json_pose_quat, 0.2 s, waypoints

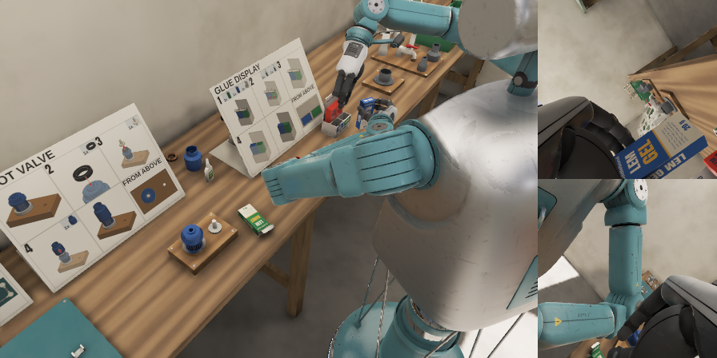R 385 138 1085, -13 18 -97, -63 74 22, 3, tips 15 34 124, 16 60 125, 6 44 74. L 513 -36 946, 98 7 -19, -7 100 0, 35, tips 15 -21 124, 21 -70 126, 4 -71 125. Base. Camera -311 590 1628, 66 -25 -71, -35 -94 0
{"right": {"position": [0.385, 0.138, 1.085], "rotation": [0.031, 0.344, -0.932, -0.108], "gripper": 0.003, "thumb": [0.015, 0.034, 0.124], "index": [0.016, 0.060, 0.125], "middle": [0.006, 0.044, 0.074]}, "left": {"position": [0.513, -0.036, 0.946], "rotation": [0.634, -0.026, 0.772, 0.022], "gripper": 0.035, "thumb": [0.015, -0.021, 0.124], "index": [0.021, -0.070, 0.126], "middle": [0.004, -0.071, 0.125]}, "base": [0.000, 0.000, 0.000]}

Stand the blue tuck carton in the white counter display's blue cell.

{"right": {"gripper": 0.004, "index": [0.015, 0.060, 0.125]}, "left": {"position": [0.538, -0.044, 0.943], "rotation": [0.635, -0.090, 0.764, 0.074], "gripper": 0.020, "thumb": [0.016, -0.034, 0.122], "index": [0.021, -0.061, 0.124], "middle": [0.004, -0.067, 0.124]}}
